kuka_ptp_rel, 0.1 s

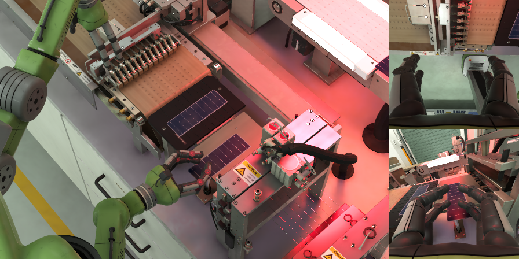R joints -48 -32 51 70 82 61 -9, 532 15 230, 99 -6 -13, -8 -98 -19, 15, tips 18 -15 146, 18 16 147, -18 15 146, -18 -16 147. L joints 24 11 90 17 72 -162 138, 517 396 357, 0 0 -100, 0 -100 0, 126, tips 18 74 147, 18 -74 147, -18 -74 147, -18 74 147. Torso joints 773. Camera 34 -581 1592, 34 42 -84, 76 -65 -2

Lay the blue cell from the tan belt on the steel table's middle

R: PTP_REL {A1 1.09, A2 1.56, A3 -0.05, A4 -2.03, A5 0.80, A6 -0.92, A7 -2.29}
R: GRIP(15.4)
